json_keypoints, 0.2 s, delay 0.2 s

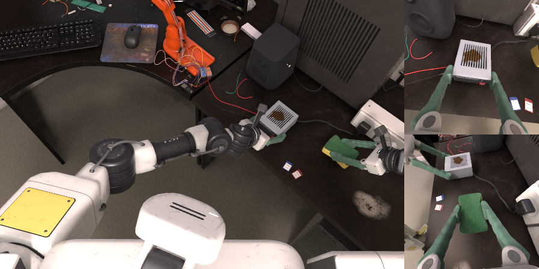R 568 -486 75, 50 50 -71, 71 -71 0, 47. L 666 -270 38, 53 -53 -67, -71 -71 0, 91. Camera 88 -44 1110, 46 0 -89, 0 -100 0
{"right": {"points": [507.6, -545.9, 160.1, 543.9, -462.2, 75.2, 591.6, -509.7, 75.4]}, "left": {"points": [603.0, -207.2, 117.9, 626.6, -309.6, 37.5, 705.5, -231.1, 37.7]}}

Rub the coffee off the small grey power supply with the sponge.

{"right": {"points": [567.0, -464.9, 184.9, 603.9, -381.5, 100.2, 650.7, -428.2, 100.4]}, "left": {"points": [602.8, -207.4, 117.8, 630.0, -306.3, 37.5, 701.9, -234.6, 37.7]}}
